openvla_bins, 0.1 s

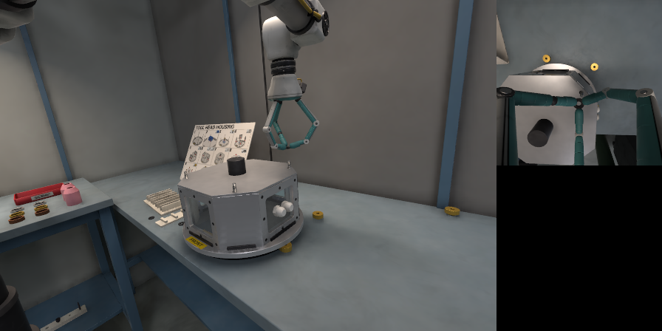R 105 -26 608, 9 96 28, 27 24 -93, 13, tips 0 -11 166, 11 6 167, -13 7 167. Base. Camera 328, -10 -96 -25

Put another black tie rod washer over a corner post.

128 128 128 128 128 128 0 128 128 128 128 128 128 128 128 128 128 128 128
